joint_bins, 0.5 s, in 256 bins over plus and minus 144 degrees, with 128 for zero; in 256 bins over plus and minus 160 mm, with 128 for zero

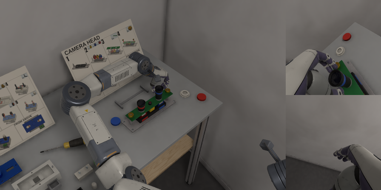R joints 117 13 -83 93 -100 96 -101, 518 42 275, 0 0 -100, 100 0 0, 96, tips 15 -12 123, 21 106 124, 4 106 125, -13 107 122, -28 104 102. L joints 46 118 -57 87 116 -47 -10, 352 712 132, -1 0 -100, -95 -33 1, 43, tips 15 -17 124, 24 -76 125, 6 -76 125, -10 -40 58, -22 -41 52. Torso joints 606. Base. Camera -17 -206 1097, 21 67 -72, 95 -30 0

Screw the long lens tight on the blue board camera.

128 128 128 128 128 128 128 255 128 128 128 128 128 128 128 128 128 128 128 128 128 128 128 102 138 138 136 109 131 190 114 128 128 128 128 128 128 128 128 128 128 128 131 128 129 132 128 128 128 128
